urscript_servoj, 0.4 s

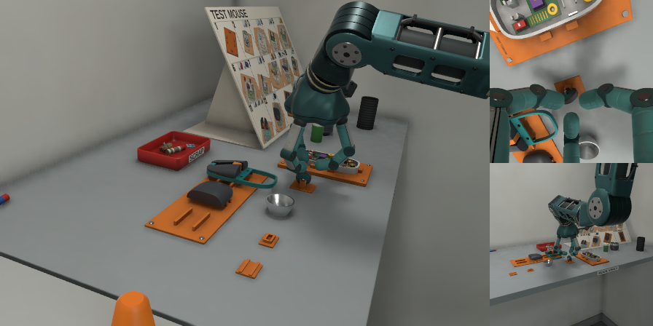R joints 37 1 95 -38 -71 -124, 312 -277 38, -5 -9 -99, 0 100 -9, 20, tips 0 -18 137, 16 9 137, -16 9 137. Torso joints 814. Base. Camera 633 317 307, -31 -87 -38, -95 30 8
servoj([0.6524, 0.0201, 1.6601, -0.6661, -1.2442, -2.1592])
rq_move(221)
set_thumb([0.000, -0.018, 0.137])
set_index([0.016, 0.009, 0.137])
set_middle([-0.016, 0.009, 0.137])
set_torso([0.814])
set_base([0.000, 0.000, 0.0000])

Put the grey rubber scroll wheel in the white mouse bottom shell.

servoj([0.6559, 0.0238, 1.6160, -0.6745, -1.2103, -2.1349])
set_thumb([0.000, -0.017, 0.136])
